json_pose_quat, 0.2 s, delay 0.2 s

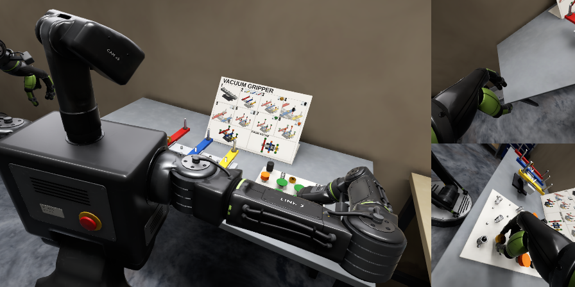R 284 -497 37, 0 0 -100, 34 94 0, 10, tips 15 28 124, 15 63 126, 6 44 68, -10 40 60, -21 40 54. L 327 420 266, 0 0 -100, -100 0 0, 42, tips 15 -19 124, 23 -76 125, 6 -76 125, -10 -40 66, -21 -39 59. Base. Camera -357 -344 660, 83 18 -53, 25 -97 6
{"right": {"position": [0.284, -0.497, 0.037], "rotation": [0.001, 0.173, 0.985, 0.000], "gripper": 0.010, "thumb": [0.015, 0.028, 0.124], "index": [0.015, 0.063, 0.126], "middle": [0.006, 0.044, 0.068], "ring": [-0.010, 0.040, 0.060], "little": [-0.021, 0.040, 0.054]}, "left": {"position": [0.327, 0.420, 0.266], "rotation": [0.001, -0.708, 0.706, 0.000], "gripper": 0.042, "thumb": [0.015, -0.019, 0.124], "index": [0.023, -0.076, 0.125], "middle": [0.006, -0.076, 0.125], "ring": [-0.010, -0.040, 0.066], "little": [-0.021, -0.039, 0.059]}, "base": [0.000, 0.000, 0.000]}

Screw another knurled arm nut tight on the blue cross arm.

{"right": {"position": [0.304, -0.446, 0.085], "rotation": [0.002, 0.126, 0.992, 0.000], "gripper": 0.000, "thumb": [0.016, 0.040, 0.121], "index": [0.017, 0.052, 0.122], "middle": [0.006, 0.044, 0.064], "ring": [-0.010, 0.041, 0.057], "little": [-0.021, 0.041, 0.051]}, "left": {"position": [0.326, 0.420, 0.266], "gripper": 0.043, "little": [-0.022, -0.039, 0.059]}}
